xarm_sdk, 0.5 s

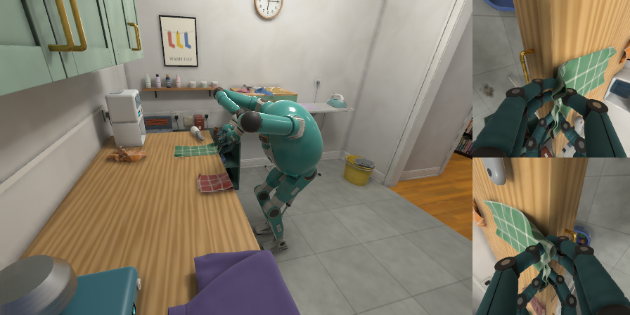R 443 -40 895, 62 18 -76, -76 -9 -64, 0, tips 0 -14 145, 12 0 146, -12 0 146. L 444 41 895, 62 -18 -76, 76 -10 64, 0, tips 0 14 144, 12 -1 145, -12 -1 146. Base. Camera 673 1208 1433, -24 -86 -44, -97 25 3
right.set_servo_cartesian([443.0, -39.6, 894.9, -139.9, 4.5, -79.4])
right.set_gripper_position(0)
right.move_thumb(0.0, -14.1, 144.9)
right.move_index(11.5, -0.4, 146.0)
right.move_middle(-11.5, -0.2, 146.0)
left.set_servo_cartesian([444.2, 41.0, 894.8, 140.1, 4.6, 78.9])
left.set_gripper_position(0)
left.move_thumb(0.0, 13.5, 144.4)
left.move_index(11.5, -1.2, 145.0)
left.move_middle(-11.5, -1.3, 145.7)
base.move(0.0, 0.0, 0.0)

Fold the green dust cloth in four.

right.set_servo_cartesian([443.1, -39.3, 894.7, -139.9, 4.5, -79.5])
right.move_thumb(0.0, -6.2, 142.0)
right.move_index(11.5, -5.0, 143.6)
right.move_middle(-11.5, -5.3, 143.5)
left.set_servo_cartesian([444.8, 41.2, 894.7, 139.9, 4.7, 78.9])
left.move_thumb(0.0, 6.5, 141.4)
left.move_index(11.5, 4.0, 142.9)
left.move_middle(-11.5, 4.8, 142.7)
